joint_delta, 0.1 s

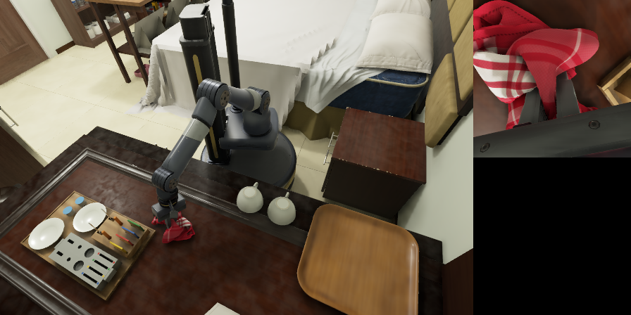R joints 116 58 51 3 54 -77, -226 -605 135, -9 -29 -95, -64 -72 28, 11. Torso joints 95. Base. Camera 136 -989 996, -13 64 -75, 99 11 -8

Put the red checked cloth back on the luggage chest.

R501499511503485503495 B500500500
